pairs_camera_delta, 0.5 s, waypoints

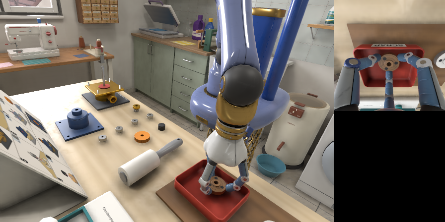R 119 174 486, -6 88 48, 20 48 -86, 43, tips 0 -30 146, 26 15 146, -25 14 146. Base. Camera 410, 6 -88 -48

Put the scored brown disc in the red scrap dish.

position x=-1 y=+3 z=+1 grip=-15 thumb thumb_x=+0 thumb_y=+10 thumb_z=-4 index index_x=-12 index_y=-9 index_z=-5 middle middle_x=+12 middle_y=-7 middle_z=-4 | base forward=+0 left=+0 turn_left=+0.0
